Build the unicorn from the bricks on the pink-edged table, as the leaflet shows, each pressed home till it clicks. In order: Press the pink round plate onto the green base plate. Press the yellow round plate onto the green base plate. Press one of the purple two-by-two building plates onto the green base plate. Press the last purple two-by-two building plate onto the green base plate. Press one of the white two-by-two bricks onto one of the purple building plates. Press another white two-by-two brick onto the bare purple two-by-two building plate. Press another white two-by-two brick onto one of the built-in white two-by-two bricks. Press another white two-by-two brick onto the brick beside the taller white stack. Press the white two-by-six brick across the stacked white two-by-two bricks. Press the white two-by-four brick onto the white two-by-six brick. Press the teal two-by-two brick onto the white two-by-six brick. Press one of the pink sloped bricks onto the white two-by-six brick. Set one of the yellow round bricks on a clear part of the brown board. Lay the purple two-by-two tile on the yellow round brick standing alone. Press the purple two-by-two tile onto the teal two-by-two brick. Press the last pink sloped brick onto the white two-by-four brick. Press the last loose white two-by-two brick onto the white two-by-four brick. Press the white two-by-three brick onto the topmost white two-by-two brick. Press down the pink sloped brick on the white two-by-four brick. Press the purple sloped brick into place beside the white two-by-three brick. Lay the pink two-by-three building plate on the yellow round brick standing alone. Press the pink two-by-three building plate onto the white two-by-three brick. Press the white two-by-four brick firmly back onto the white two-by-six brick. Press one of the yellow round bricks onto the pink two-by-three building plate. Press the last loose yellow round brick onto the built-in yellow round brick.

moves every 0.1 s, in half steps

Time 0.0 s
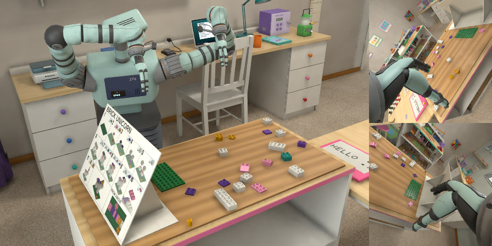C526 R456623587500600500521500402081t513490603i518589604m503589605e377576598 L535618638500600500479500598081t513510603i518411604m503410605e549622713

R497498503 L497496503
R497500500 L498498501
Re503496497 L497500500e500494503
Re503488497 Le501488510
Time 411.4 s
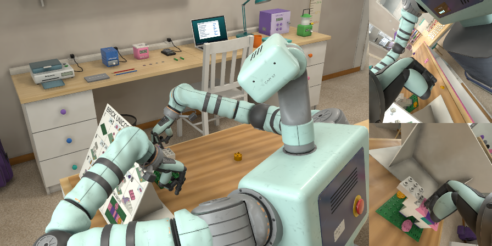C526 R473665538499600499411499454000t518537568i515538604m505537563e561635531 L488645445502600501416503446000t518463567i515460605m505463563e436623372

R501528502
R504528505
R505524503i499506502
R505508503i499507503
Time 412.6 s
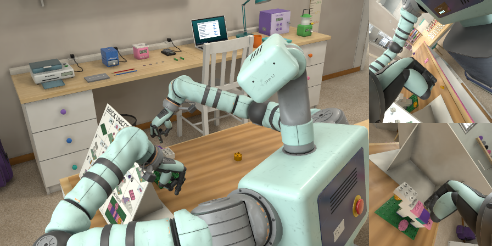C526 R473658538500600500411500454000t518537568i515540605m505537563e561631531 L488645445503600501416503446000t518463567i515460605m505463563e436623372

hold
R503496497
hold
R504496499
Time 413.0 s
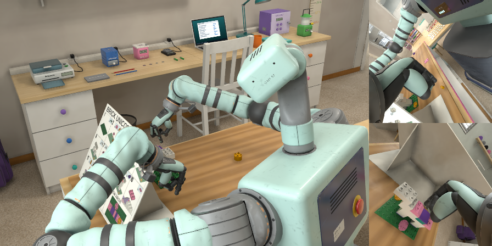C526 R473658538500600500411500454000t518537568i515540605m505537563e561631531 L488645445503600501416503446000t518463567i515460605m505463563e436623372

R511488501
R525480505501502502500
R554482515501508502500
R585488523500512500500
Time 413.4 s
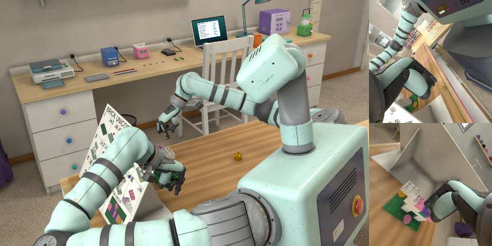C526 R481655541499600500409499458000t518537568i515540604m505537563e568630534 L487645445503600501416503446000t518463567i515460605m505463563e436623372

R600494529499514498500
R604500530499516498500
R604502530497518500500
R603502529498520501500
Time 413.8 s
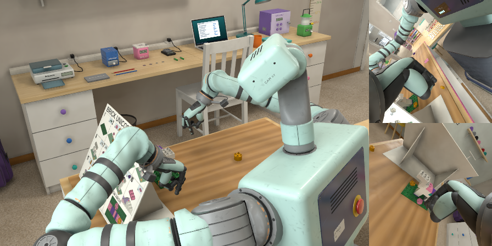C526 R504655548498600500405498470000t518537568i515540604m505537563e591631538 L488645445503600501416503446000t518463567i515460605m505463563e436623372

R603504529500522500500
R603504529499522498500e595490488
R604504530499522498500
R604504530499522498500
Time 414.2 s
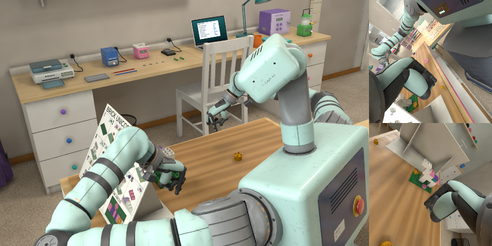C526 R523657553498600501401498485000t518537568i515540604m505537563e614628535 L488645445503600501416503446000t518463567i515460605m505463563e436623372

R603506529499522498500
R603510529499524498500
R603514529500526500500
R601516527500524500500e569470458
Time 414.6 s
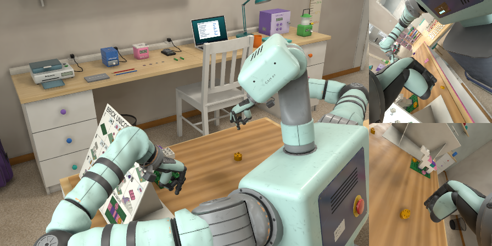C526 R548660561498600501400498505000t518537568i515540604m505537563e634618527 L488645445503600501416503446000t518463567i515460605m505463563e436623372

R601518527499524498500e563488457
R598522527499524498500
R598526527502524499500
R600524529502524499500
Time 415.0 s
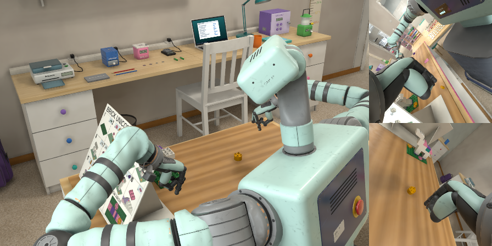C526 R570665567497600501403497523000t518537568i515540604m505537563e647621517 L488645446503600501416503446000t518463567i515460605m505463563e436624372

R601526527500522497500
R600526526500522497500
R598528527500522500500
R598528527500520500500
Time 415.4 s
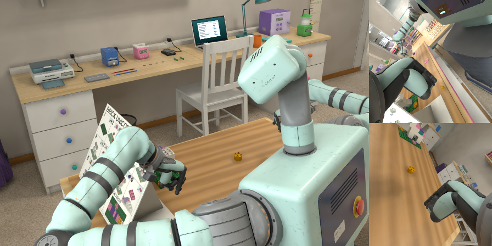C526 R591672574497600501408497538000t518537568i515540604m505537563e655628507 L488645445503600501416503446000t518463567i515460605m505463563e436624372

R598528527502518499500
R596528527502518499500
R586528522499514498500
R571526519499512498500
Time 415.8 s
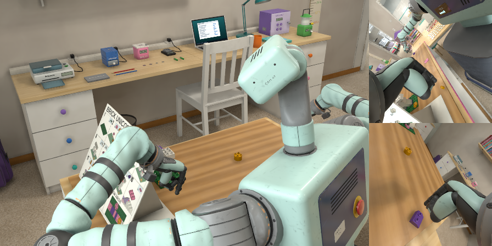C526 R611678580497600501413497549000t518537568i515540604m505537563e658633502 L488645446503600501416503446000t518463567i515460605m505463563e436624372

R547520513502508499500
R527514504
R511506501
hold
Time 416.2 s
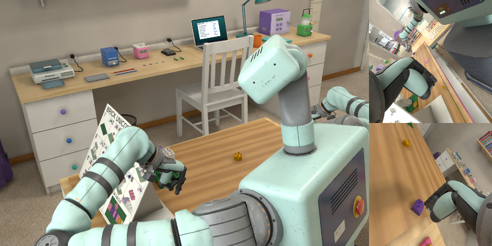C526 R616681581498600502414497551000t518537568i515540604m505537563e658636501 L488645446502600501416503446000t518463567i515460605m505463563e436624372

R500498497
hold
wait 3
R497494497
hold
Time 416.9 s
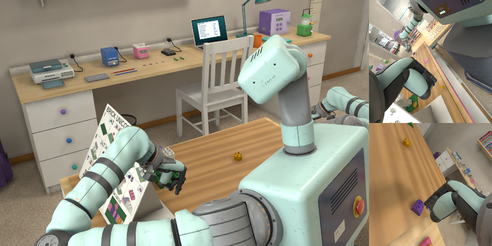C526 R616681581498600502414497551000t518537568i515540604m505537563e658636501 L488645446502600501416503446000t518463567i515460605m505463563e436624372

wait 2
Rt500500502i499503501
Rt499498514i499514503m499500509
Rt497484531i500532503m499507526
Rt495461534i504541500m499531539
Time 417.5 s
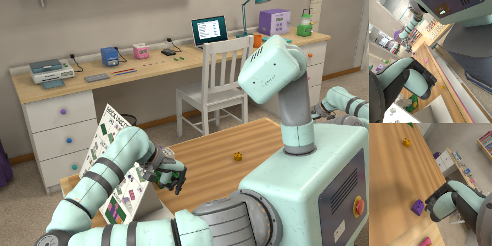C526 R616681581498600502414497551000t517535582i514551607m504537574e658636501 L488645446502600501416503446000t518463567i515460605m505463563e436624372

Rt496458522i503535498m501550532
Rt498467506i502523496m501545516
Rt500483498i504513497m501524502
Rm501510499
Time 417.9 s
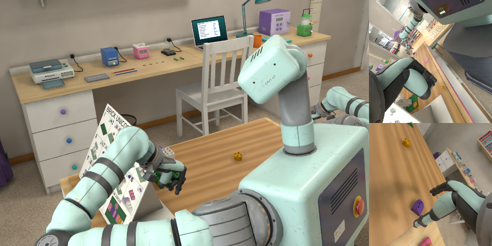C526 R616681581498600502414497551081t513493604i517586605m505586606e658636501 L488645446502600501416503446000t518463567i515460605m505463563e436624372

hold
hold
Rm500501500
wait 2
R499506498500498500500t499508501i500494501m500497500
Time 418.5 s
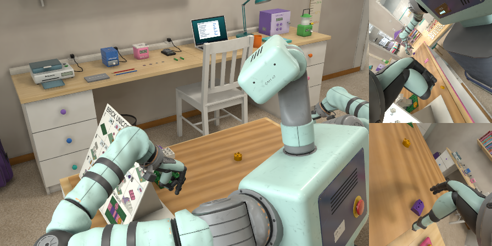C526 R616681581498600502414497551081t513490603i520589604m506590605e658636501 L488645446502600501416503446000t518463567i515460605m505463563e436624372

R496516501500496500500t499514501i500488501m500491500
R494518502500496500500t500516501i500486501m500488500
R496514501500496500500t500513500i500488500m500488500
Rt500506500i500488500m500488500
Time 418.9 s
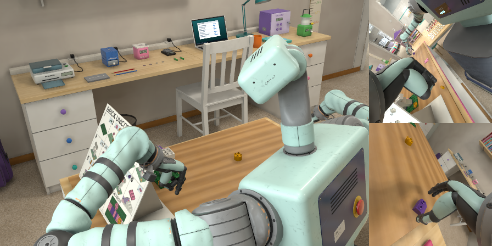C526 R615685582498600501412497548058t513506604i520574606m506578605e656638502 L488645446502600501416503446000t518463567i515460605m505463563e436624372

R500498497t500506500i500496500m500488500
R500496497500500500500t500505500i500495500m500495500
Rt500501500i500499500m500498500
Rt500508499i499495499m500498499
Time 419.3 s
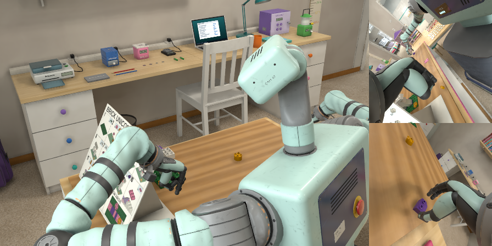C526 R615686582498600501412498548045t513511604i520568606m506569605e656638502 L488645445502600501416503446000t518463567i515460605m505463563e436624372

Rt500501500i500499500m500497500
R500498497t500507500i500496500m500496500
R500510497t500498500i500501500m500499500
R500522497t500498500
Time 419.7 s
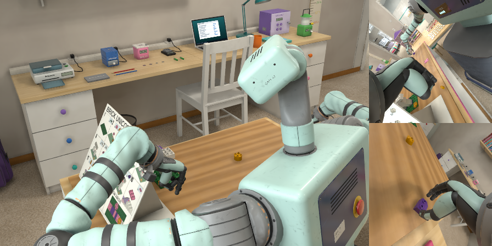C526 R615687582498600501412498548037t513516604i520565605m506565605e656639502 L488645446502600501416503446000t518463567i515460605m505463563e436624372

R499524498
R500518497
R500508497
hold
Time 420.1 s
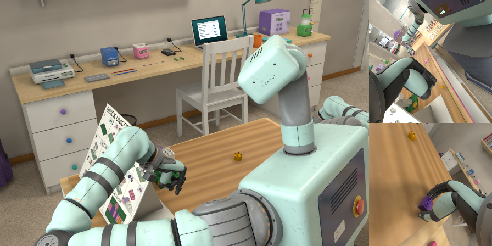C526 R615692582498600501412497548041t513513604i520566605m506566605e655642502 L488645446502600501416503446000t518463567i515460605m505463563e436624372

hold
Rt500503500i500498500m500498500
Rt500508500i500492500m500492500
Rt500502500i500499500m500499500
Rt500505500i500498500m500498500
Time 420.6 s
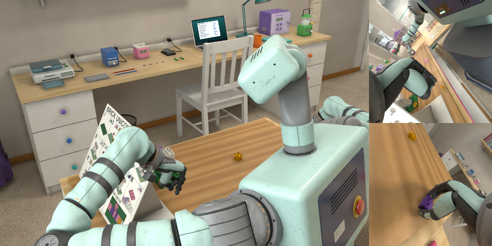C526 R615692582498600501412497548032t513517604i520562605m506561605e655642502 L488645446502600501416503446000t518463567i515460605m505463563e436624372

Ri500497500m500497500
hold
Rt500501500i500496500m500495500
Rt500502500i501500500m500499500
Rt501507499i500499500m500498499
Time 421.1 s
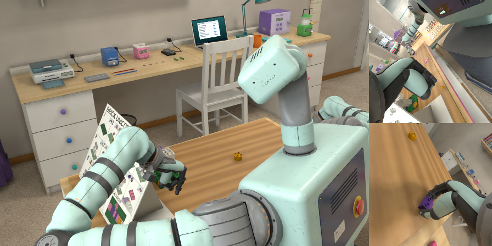C526 R615692582498600501412497548029t513518605i520560605m506559605e655642502 L488645446502600501416503446000t518463567i515460605m505463563e436624372

hold
Rt501508499i499497500m500497499
Rt500507499i499496499m500496499
hold
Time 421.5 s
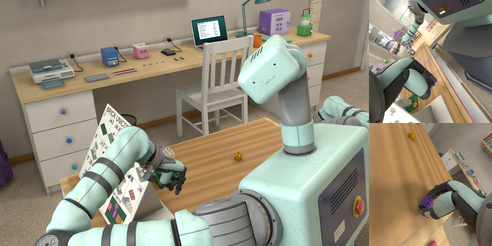C526 R615692582498600501412497548028t513520605i520560606m506560605e655642502 L488645446502600501416503446000t518463567i515460605m505463563e436624372

R502492499
R502484499
R500474497
R500466497
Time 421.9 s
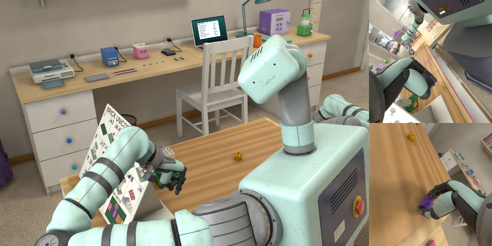C526 R615689582498600501412498548028t513519605i520560605m506560605e655640502 L488645446502600501416503446000t518463567i515460605m505463563e436624372

R500456497
R500452497
R497464497
R500480497
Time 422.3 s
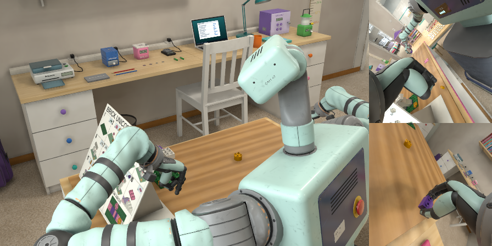C526 R615681582498600501412497548028t513519605i520560605m506560605e657636502 L488645445502600501416503446000t518463567i515460605m505463563e436624372

hold
hold
hold
R485490492500498500500
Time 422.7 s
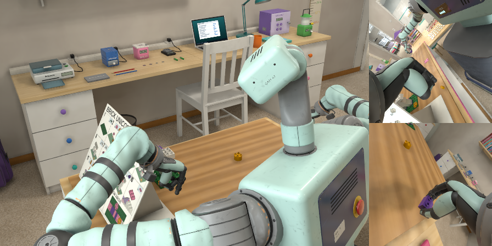C526 R615680582498600501412498548028t513519605i520560605m506560605e657635503 L488645446502600501416503446000t518463567i515460605m505463563e436624372

R467484486500494500500
R442478478500490500500e498480510
R422472472500488500500
R410468468500486500500
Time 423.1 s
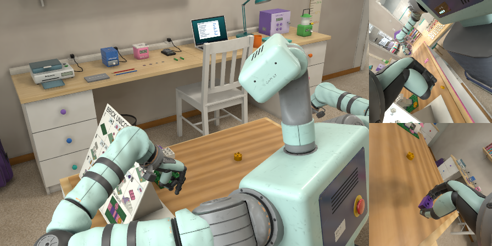C526 R600676577498600501409498541028t513519605i520560605m506560605e657632504 L488645446502600501416503446000t518463567i515460605m505463563e436623372

R406466466500482500500
R405466465500480500500
R404464466500480503500
R404464466500480503500
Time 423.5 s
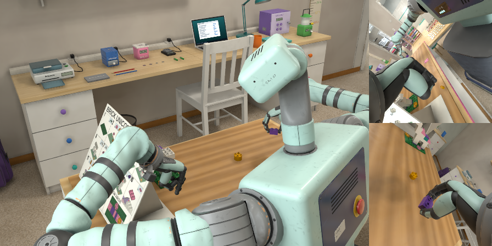C526 R579669570498600501404498527028t513519605i520560605m506560605e653626511 L488645446502600501416503446000t518463567i515460605m505463563e436623372

R406464466500478500500
R406466466500476500500
R404466466500476503500
R405466465500476503500
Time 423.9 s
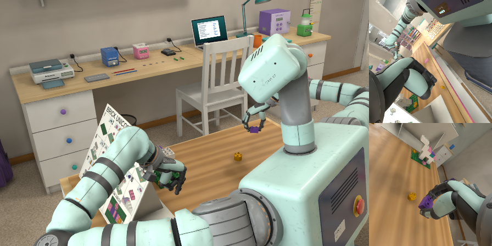C526 R558663563499600500400499510028t513519605i520560605m506560605e643619520 L488645446502600501416503446000t518463567i515460605m505463563e436623372

R405470465500476500500
R404474466501476502500
R404474466500476503500
R401478466500476503500
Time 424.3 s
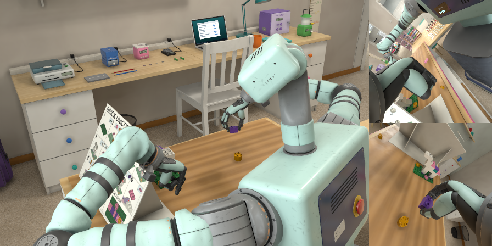C526 R537658556499600500400499492028t513519605i520560605m506560605e629620530 L488645446502600501416502446000t518463567i515460605m505463563e436623372

R399482464501476502500
R399484464501478502500
R401486463501478502500
R401488463501478502500
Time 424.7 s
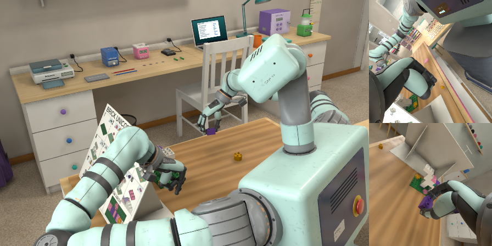C526 R515656549499600500403499474028t513519605i520560605m506560605e608627537 L488645446502600501416503446000t518463567i515460605m505463563e436623372

R402490465501478502500
R402490465501480502500
R402490465501482502500
R402490465501482502500
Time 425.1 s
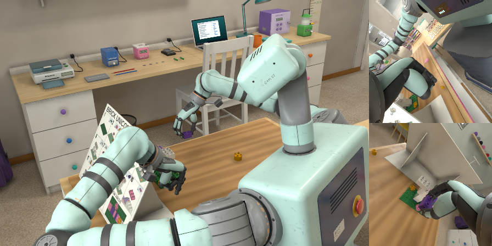C526 R496654543499600500408500461028t513519605i520560605m506560605e585630538 L488645445502600501416503446000t518463567i515460605m505463563e436623372

R404494466501484502500
R415500470501488502500
R431504474501492502500
R457508484501496502500
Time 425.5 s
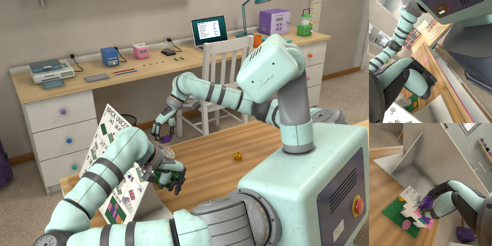C526 R475655536500600501412500452028t513519605i520560605m506560605e565629534 L487645445503600501416503446000t518463567i515460605m505463563e436623372

R479512491501498502500
R495508497
hold
hold
hold
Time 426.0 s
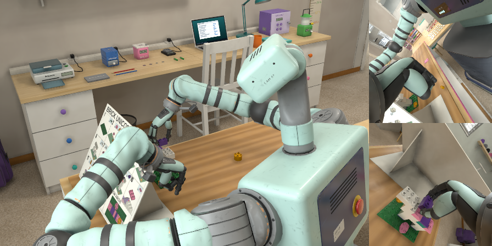C526 R474657535499600501413500451028t513519605i520560605m506560605e562630532 L488645445503600501416503446000t518463567i515460605m505463563e436623372

hold
hold
R503498500
hold
R504498499
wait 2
R504498499
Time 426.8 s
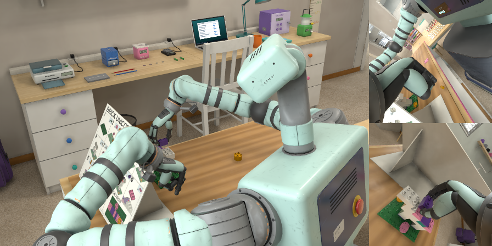C526 R474657535499600501413500451028t513519605i520560605m506560605e562630532 L488645445503600501416503446000t518463567i515460605m505463563e436623372

R506502498500500503500
R505514496
R503526497i501497500m499497499
R503522497
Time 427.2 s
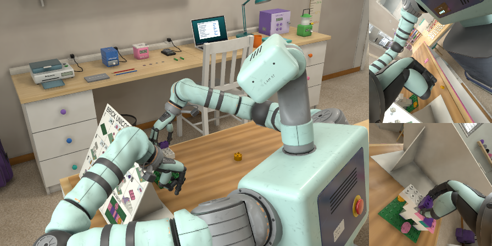C526 R475661535498600501413499451028t513519605i520560605m506560605e564633532 L488645445503600501416503446000t518463567i515460605m505463563e436623372

R503512497
R502506496
R503502497
R503502497
